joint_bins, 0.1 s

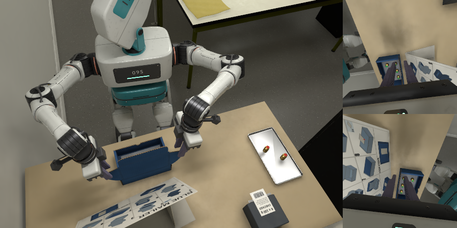R joints 113 24 -91 56 -68 104 -62, 560 -162 190, -1 17 -99, -99 -14 -1, 28. L joints 119 26 -97 72 -62 95 -34, 521 113 189, 3 -17 -99, 99 14 1, 29. Torso joints 204. Base. Camera 913 -9 1057, -54 12 -84, 19 98 2

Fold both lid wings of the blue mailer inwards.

126 129 128 131 127 126 129 56 126 129 128 131 127 126 129 58 128 128 128 128
